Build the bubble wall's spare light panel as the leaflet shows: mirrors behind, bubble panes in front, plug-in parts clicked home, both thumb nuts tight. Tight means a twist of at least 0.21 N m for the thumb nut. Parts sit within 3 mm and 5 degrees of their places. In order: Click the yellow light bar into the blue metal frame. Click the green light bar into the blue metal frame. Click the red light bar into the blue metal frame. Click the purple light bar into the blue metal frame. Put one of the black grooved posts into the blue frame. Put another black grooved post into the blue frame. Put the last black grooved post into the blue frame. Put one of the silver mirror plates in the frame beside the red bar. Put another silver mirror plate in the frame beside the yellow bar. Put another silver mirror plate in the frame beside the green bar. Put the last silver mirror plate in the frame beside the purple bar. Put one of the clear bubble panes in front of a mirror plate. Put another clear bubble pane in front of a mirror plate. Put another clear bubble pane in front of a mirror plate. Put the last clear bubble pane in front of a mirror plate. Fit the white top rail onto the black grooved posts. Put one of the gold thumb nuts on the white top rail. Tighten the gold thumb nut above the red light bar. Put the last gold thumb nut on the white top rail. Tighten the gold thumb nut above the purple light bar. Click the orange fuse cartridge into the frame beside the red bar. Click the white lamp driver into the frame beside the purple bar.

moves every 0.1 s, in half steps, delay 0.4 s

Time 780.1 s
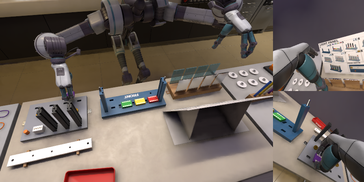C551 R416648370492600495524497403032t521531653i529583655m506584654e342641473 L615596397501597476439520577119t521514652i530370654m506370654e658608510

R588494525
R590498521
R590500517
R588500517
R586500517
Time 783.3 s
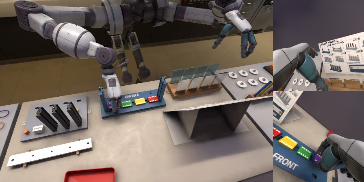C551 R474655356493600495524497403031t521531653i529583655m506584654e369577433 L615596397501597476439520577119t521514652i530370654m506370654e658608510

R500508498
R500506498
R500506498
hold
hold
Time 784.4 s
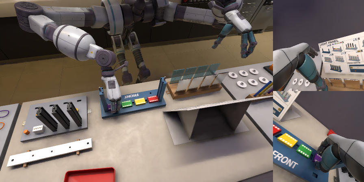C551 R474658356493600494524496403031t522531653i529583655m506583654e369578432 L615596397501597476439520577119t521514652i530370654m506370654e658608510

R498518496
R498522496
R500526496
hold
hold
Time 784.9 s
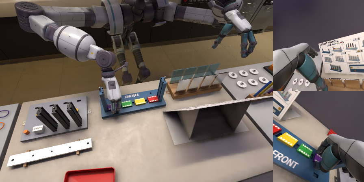C551 R474659356493600494524496403031t521531653i529583655m506583654e369578432 L615595398501597476439520577119t521514652i530370654m506370654e658608510

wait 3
R498516496t502523495i500485496m500494499
R498510496t502518496i501488497m500496499e494512502
R498504498t501514497i501490498m500497499
R498500498t501513497i500492498m501498499
R500498498t501511498i500493498
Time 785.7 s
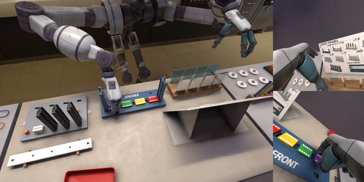C551 R474659356493600494524496403031t521531653i529582655m506583654e369578432 L615595398501597476439520577119t521514652i530370654m506370654e658608510

R500496500t500510499i500494499m500499500
R500496500t500509499
R500496500t500508499i500494499m500499500
R500496500
Rt500507499i499495499
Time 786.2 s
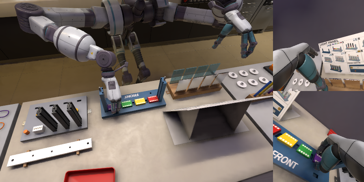C551 R474659355493600495524496403033t522529653i530583655m506583654e369579432 L615596397501597476439520577119t521514652i530370654m506370654e658608510

hold
Rm500499500
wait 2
Rt500503499i500498499
Rt500499500i501500500m500500499
Ri500501500m500501500
hold
Rt500499500i499501500m500502500
Ri500502500m500502500
Rt500495500i500505500m500505500
Ri500507499m500506500
Rt500498499i500505499
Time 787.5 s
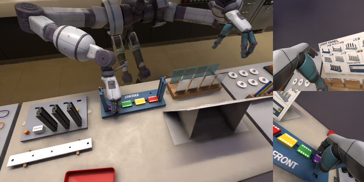C551 R474658356493600494524496403037t522527654i529585655m506585654e368579432 L615596397501597476439520577119t521514652i530370654m506370654e658608510

Rm500502500
Rt500501500i501500500
hold
R500494500i500499500
R502486500t500501500
R506470500500498500500
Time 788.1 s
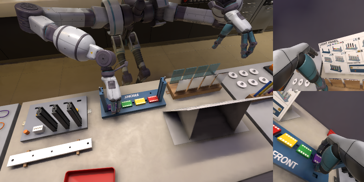C551 R474658356493600494524496403046t522524653i530591654m506591654e368579432 L615596397501597476439520577119t521514652i530370654m506370654e658608510

R508454502500496498500
R512440506502494496500
R518432506502492492500
R522424506502490492500t500504500i500497500m500497500
R518424504502486492500t500505500i500496500m500495500
R510424500502480494500t499505500i500496500
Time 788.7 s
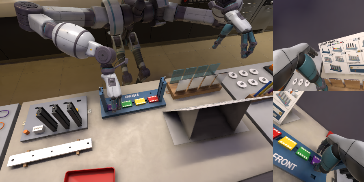C551 R475650356494600494526496403045t522525653i530591654m506591654e368576434 L615596397501597476439520577119t521514652i530370654m506370654e658608510

R500426498502474496500t499500500i501500500m500501500e484504514
R494428498500470496500t500507499i500496500m500498500e484510514
R490432496500468498500t500501500i500499500m500499500e486508512
R484438492500466500500t500502500i500499500m500499500
R480444488502466500500t501509498i500494499m500497499
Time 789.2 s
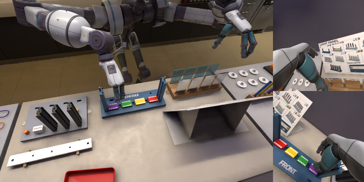C551 R480630357500600496539496408036t521530653i530587654m506586654e365574438 L615596397501597476439520577119t521514652i530370654m506370654e658608510

R474456484502466498500t500501500i500499500m500499500
R466468480500466500500t500497500
R458482477500466500500m500500501
R454490475502464500500
R452494473502464500500
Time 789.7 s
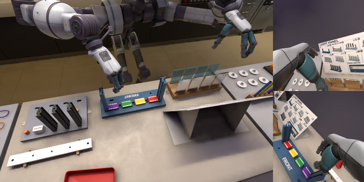C551 R476612355503600496566495425026t522537652i530582654m506584654e363576440 L615596397501597476439520577119t521514652i530370654m506370654e658608510

R450496473500466500500
R450498475500466500500
R448496475502466500500
R448498473502466502500
R448504473500464502500
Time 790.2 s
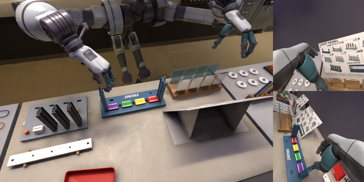C551 R465608350504600497585495448032t522532653i530584654m506584655e362579440 L615596397501597476439520577119t521514652i530370654m506370654e658608510

R448510475500464502500
R446512475500466502500
R442514475500466502500
R440516473502466502500
R446520475502468502500
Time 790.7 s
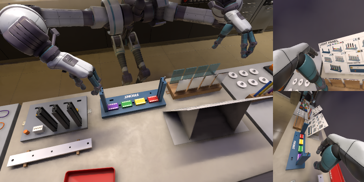C551 R450608342505600499598495482032t522531653i530584654m506584655e365581436 L615596397501597476439520577119t521514652i530370654m506370654e658608510

R454524481502470502500
R464532488500476504500
R478538492500484504500
R486540494
R494538496500498502500
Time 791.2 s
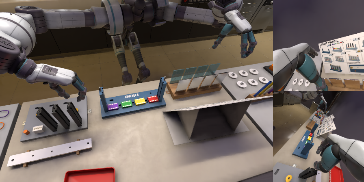C551 R436612336506600500599494511032t522531653i530584654m506584655e370580430 L615596397501597476439520577119t521514652i530370654m506370654e658608510

R498536498
R500534500
R500530500
R500522500
R500514500
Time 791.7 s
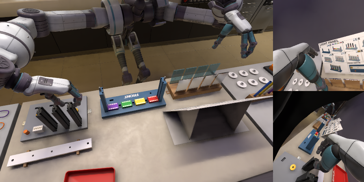C551 R430621334505600501597495524032t522531653i530584654m506584655e372583427 L615596397501597476439520577119t521514652i530370654m506370654e658608510

R500508502
R500504502
R500502500
hold
hold
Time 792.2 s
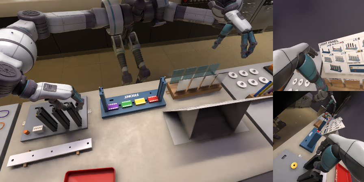C551 R430628333504600501597495524032t522531653i530584654m506584655e371585427 L615596397501597476439520577119t521514652i530370654m506370654e658608510

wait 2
R498498500t500503500i500498500m500498499
Rt500504500
R498500500t500500501i500499500m500499500
Rt500502500i500497500m500496500
Rt500504500i500496500
Rt500505500i500496500m500495500
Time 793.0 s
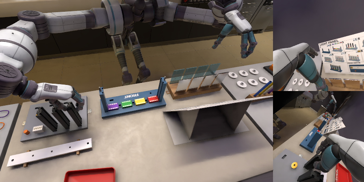C551 R430629334504600501597496524031t522532653i530584654m506584654e371585427 L615596397501597476439520577119t521514652i530370654m506370654e658608510

Rt500504500i500496500m500496500
Rt500504500i500496500m500496500
Rt500504500i500495500m500496500
Rt499500500i500495500m500496500
Rt500503499i500498500m500499500
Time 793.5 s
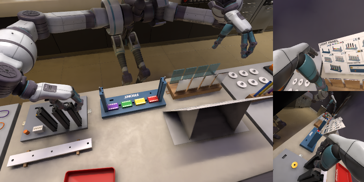C551 R430629334504600501597495524020t522538653i530578654m506578654e371585428 L615596397501597476439520577119t521514652i530370654m506370654e658608510

Rt501514495i500493497m500497498
Rt502525492i500488495m500495497
Rt503528490i499484493m500492496
hold
Ri499483494m501491497
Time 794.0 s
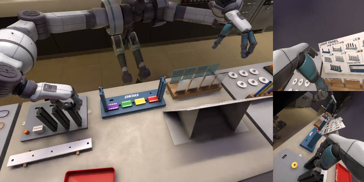C551 R430629334504600501597495524015t522538654i530574655m506574655e371585428 L615596397501597476439520577119t521514652i530370654m506370654e658608510

hold
hold
hold
R500496500
R500492500
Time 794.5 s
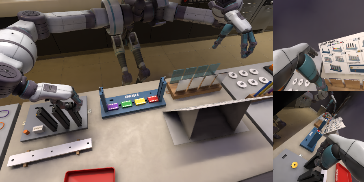C551 R430629334504600501597496524011t522542653i529574654m506574654e371585428 L615596397501597476439520577119t521514652i530370654m506370654e658608510

R500486500
R500482502
R502480502e504500494
R502478500
R506480496
R512478496
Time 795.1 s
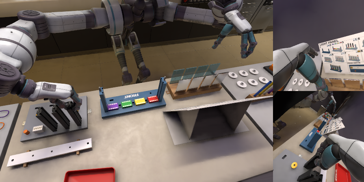C551 R430627334505600501597495524011t522542653i529574654m506574654e371585427 L615596397501597476439520577119t521514652i530370654m506370654e658608510

R530480494
R548480489
R564482487
R570484489
R574486497
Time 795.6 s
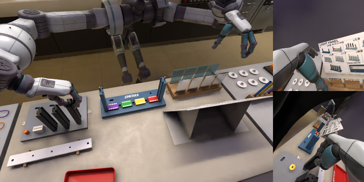C551 R432621333505600501597495524011t522542653i529574654m506574654e373583427 L615596397501597476439520577119t521514652i530370654m506370654e658608510

R574492505500500500500
R576496511
R576498515
R576498515
R574498515
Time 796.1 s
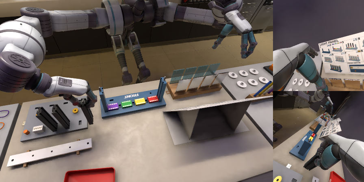C551 R452617331504600501597496524011t522542653i529574654m506574654e382578421 L615596397501597476439520577119t521514652i530370654m506370654e658608510

R574498515
R574498517t502525491m500491496
R578498519
R580498521
R578500521
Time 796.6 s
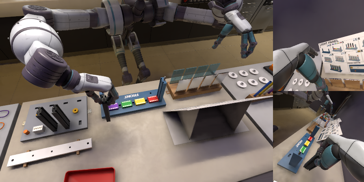C551 R471617335504600501597496524011t522542653i529574654m506574654e387575418 L615596397501597476439520577119t521514652i530370654m506370654e658608510

R578500519
R576498519
R576496523
R576498523
R574502523
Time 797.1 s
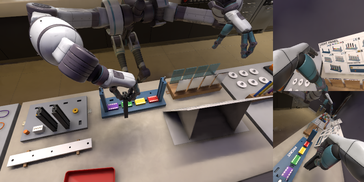C551 R494617341504600501597496524011t522542653i529574654m506574654e396571414 L615596397501597476439520577119t521514652i530370654m506370654e658608510

R568500525e528498488
R558496527e518510486
R540498537e500510494
R521502544
R505504550
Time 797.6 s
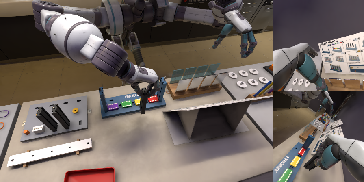C551 R513617346504600501597496524011t522542653i529574654m506574654e404568412 L615596397501597476439520577119t521514652i530370654m506370654e658608510

R499502550
R495504550
R495506546
R494506534
R496506522
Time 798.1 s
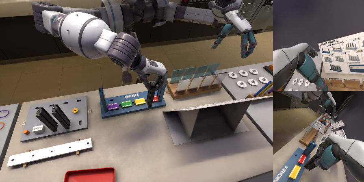C551 R520617357504600501597496524011t522542653i529574654m506574654e404569411 L615596397501597476439520577119t521514652i530370654m506370654e658608510

R496504512
R498502506
R498502502
hold
hold
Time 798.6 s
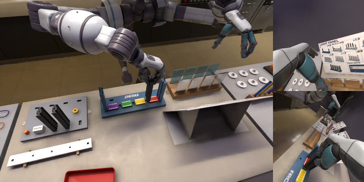C551 R519619367504600501597496524011t522542653i529574654m506574654e397569415 L615596397501597476439520577119t521514652i530370654m506370654e658608510

hold
Rt501525491
hold
hold
R496504502500494498500
R494510504500488498500
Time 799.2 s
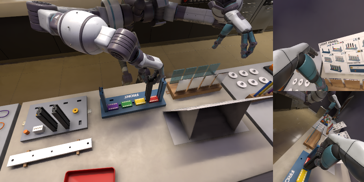C551 R518619367504600501597496524011t522542653i529574654m506574654e396569415 L615596397501597476439520577119t521514652i530370654m506370654e658608510

R494514502
R500514498
R502512500
R502508502
R500504502
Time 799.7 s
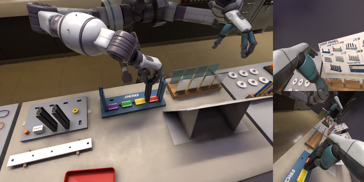C551 R518621368505600501596495529011t522542653i529574654m506574654e396571414 L615596397501597476439520577119t521514652i530370654m506370654e658608510

R500502500
hold
hold
hold
hold
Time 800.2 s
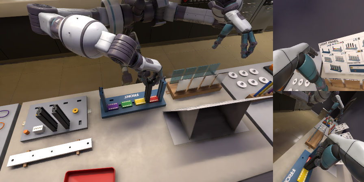C551 R518623368505600501596495529011t522542653i529574654m506574654e396572414 L615596397501597476439520577119t521514652i530370654m506370654e658608510

hold
R500502500
R498504500
R498506500
R498506500
R500508500
R500512498
R500514498
R500516498
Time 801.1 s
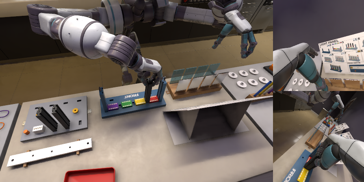C551 R518624368505600501596495529011t522542653i529574654m506574654e396572414 L615596397501597476439520577119t521514652i530370654m506370654e658608510

hold
hold
R500518496
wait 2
R500510498
R500502498
R498498498
R498494498
hold
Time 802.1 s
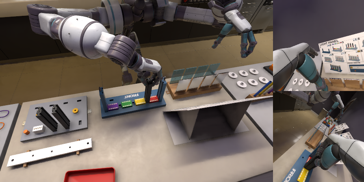C551 R518624368506600501596494529011t522542653i529573654m506574654e396572414 L615596398501597476439520577119t521514652i530370654m506370654e658608510

hold
hold
hold
hold
hold
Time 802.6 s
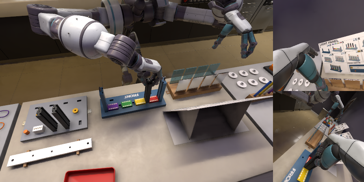C551 R517623367505600501596495529011t522542653i529573654m506574654e396572414 L615596397501597476439520577119t521514652i530370654m506370654e658608510

hold
R500500502
R502502502t501524491i500483493m501490495
R502504500
R500504500
R498504500
R498504500
hold
R502506500
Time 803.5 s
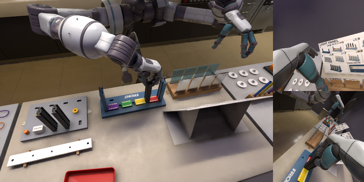C551 R518624368505600501596495529011t522541653i530573654m506574654e396572414 L615596397501597476439520577119t521514652i530370654m506370654e658608510

R502508500
hold
R500510498
R500512498
hold
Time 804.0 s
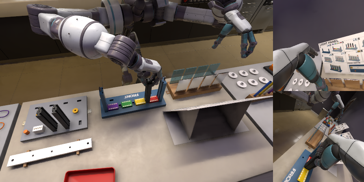C551 R518624368505600501596495529011t522542653i530572654m506574654e396572414 L615596397501597476439520577119t521514652i530370654m506370654e658608510

hold
hold
R500506498
R500500498
R500494498
R498490500
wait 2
R500502500
R502504500
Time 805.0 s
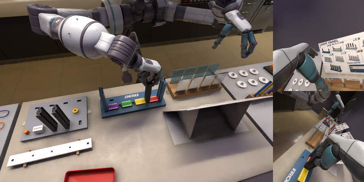C551 R517624368505600501596495529011t522542653i530572654m506574654e396572414 L615596397501597476439520577119t521514652i530370654m506370654e658608510

R500504500
hold
hold
hold
hold
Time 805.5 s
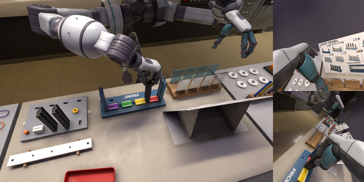C551 R517624368505600501596495529011t522542653i530572654m506574654e396572414 L615596397501597476439520577119t521514652i530370654m506370654e658608510

hold
hold
R500500500500500502500
R502500500500498504500
R502500500
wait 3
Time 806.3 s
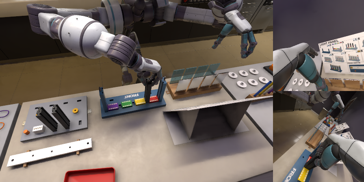C551 R517624368504600501596496529011t522542653i530572654m506574654e396572414 L615596397501597476439520577119t521514652i530370654m506370654e658608510

hold
hold
hold
R500500498
hold
R500502498
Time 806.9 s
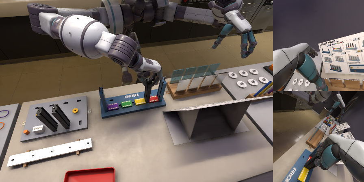C551 R517624368503600501595496530011t522542653i530572654m506574654e397572414 L615596397501597476439520577119t521514652i530370654m506370654e658608510

hold
R500502500
R500502500
R500504500
R500504500
R500504502
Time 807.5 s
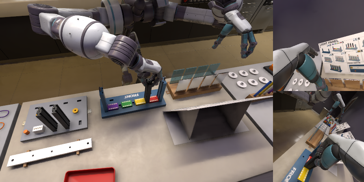C551 R517624367503600501595496530011t522542653i530572654m506574654e397572414 L615596397501597476439520577119t521514652i530370654m506370654e658608510

hold
Rt502525491i499485494
hold
hold
R500500500498500500500
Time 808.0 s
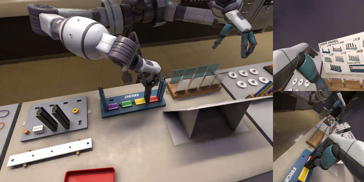C551 R517626367503600501595496530011t522542653i530572654m506574654e397572414 L615596397501597476439520577119t521514652i530370654m506370654e658608510

R500504502
R500506502498502500500
R500508502
R500508502
R502510500
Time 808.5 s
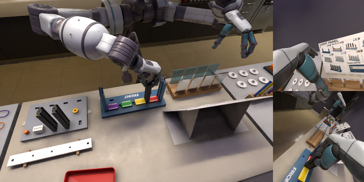C551 R517626368503600500595497530011t522542653i529572654m506574653e396572414 L615596397501597476439520577119t521514652i530370654m506370654e658608510

R502512500
R500516500
R500520498
R500524498
Rt503526490m500493497
